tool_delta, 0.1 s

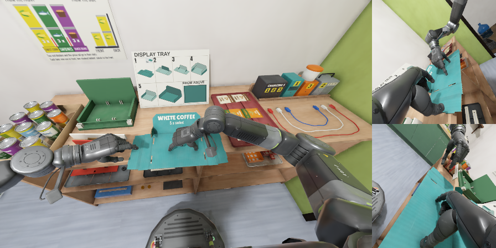R -13 483 286, -1 99 11, -100 -1 -2, 72, tips 15 -13 122, 15 103 124, 6 44 74, -10 40 66, -21 39 60. L -217 425 232, 38 86 33, -80 49 -36, 40, tips 15 -9 125, 15 -84 126, 6 -43 74, -10 -40 66, -21 -39 60. Base. Head -5 44. Camera 496, 1 74 67, 100 -1 0

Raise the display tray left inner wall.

R503498509501501500485t501506501i501488503m500500500r500500499l500500499 L505513504510504512501t500500500m500500500r500500500l500500500 B500500500
